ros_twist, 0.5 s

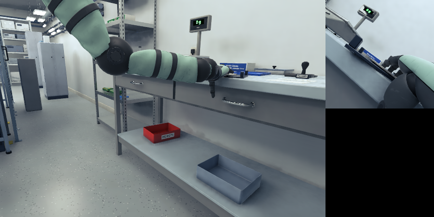R 717 -77 619, 65 22 -73, 69 24 69, 96, tips 15 -21 119, 27 119 116, 5 120 117, -17 118 115, -41 108 100. Base. Camera -15 -557 715, 63 74 -25, 77 -64 2

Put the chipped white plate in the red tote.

twist: {linear: {x: -0.019, y: -0.007, z: -0.002}, angular: {x: 0.02, y: -0.06, z: 0.00}}
gripper: {position: 0.096}
thumb: {thumb_x: 0.000, thumb_y: -0.010, thumb_z: -0.005}
index: {index_x: -0.002, index_y: 0.000, index_z: 0.003}
middle: {middle_x: 0.000, middle_y: 0.000, middle_z: 0.001}
ring: {ring_x: 0.000, ring_y: 0.001, ring_z: -0.003}
little: {little_x: -0.001, little_y: 0.008, little_z: -0.007}
cmd_vel: {linear: {x: 0.000, y: 0.000}, angular: {z: 0.000}}
